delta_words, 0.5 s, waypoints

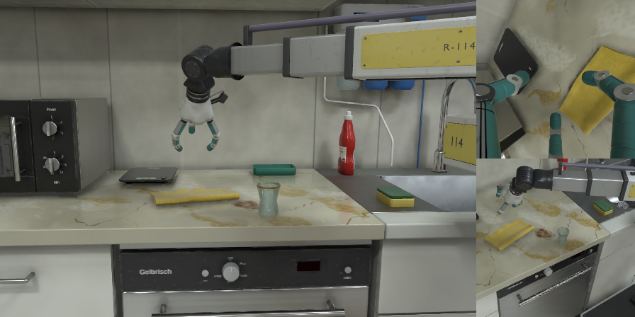R -123 136 1131, -14 82 55, 19 57 -80, 79, tips 0 -48 147, 41 24 147, -41 24 147. Camera 1192, 0 16 99, 100 0 0

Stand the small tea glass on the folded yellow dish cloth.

R right 121 down 36 near 128 tipnear 21 tipright 5 open 1t500500500i500500500m499501500
